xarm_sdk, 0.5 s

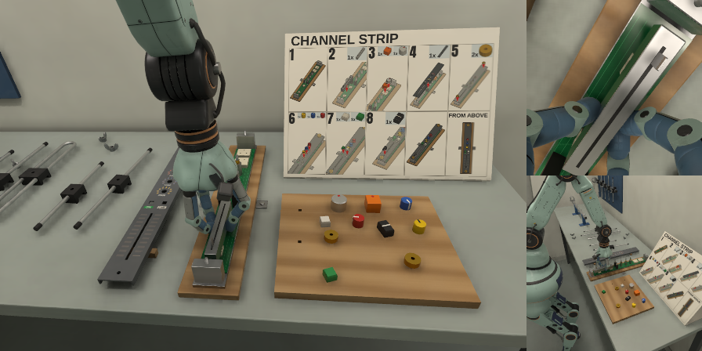R 345 20 27, -3 -7 -100, -33 94 -5, 10, tips 0 -20 146, 3 8 144, -7 8 143. Base. Camera -8 -227 404, 76 34 -56, 38 -92 -5
arm.set_servo_cartesian([344.5, 20.4, 27.5, -176.9, -2.7, -161.1])
arm.set_gripper_position(61)
arm.move_thumb(0.0, -20.0, 145.9)
arm.move_index(3.4, 8.1, 143.7)
arm.move_middle(-6.7, 8.0, 142.9)
base.move(0.0, 0.0, 0.0)

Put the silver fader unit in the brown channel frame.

arm.set_servo_cartesian([343.5, 20.6, 30.3, -176.9, -2.7, -161.1])
arm.set_gripper_position(0)
arm.move_thumb(0.0, -14.0, 142.9)
arm.move_index(-3.0, 3.0, 139.2)
arm.move_middle(-0.8, 3.3, 138.9)
